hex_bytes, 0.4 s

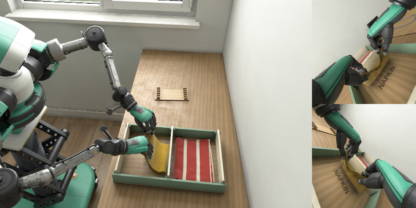R -42 871 687, 32 93 15, 84 -36 41, 0, tips 17 39 126, 21 54 127, 3 52 127, -13 47 122, -28 49 109. L -31 873 795, 29 93 -20, -78 35 52, 0, tips 16 -39 126, 21 -53 126, 7 -53 126, -13 -48 122, -28 -49 109. Base. Camera 975, 0 66 75, 100 0 0

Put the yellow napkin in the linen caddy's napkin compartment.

84C75A888813813803FEB8008008008008008008008008008008008008008008008358AE872800800800FFF800800800800800800800800800800800800800800800800800800
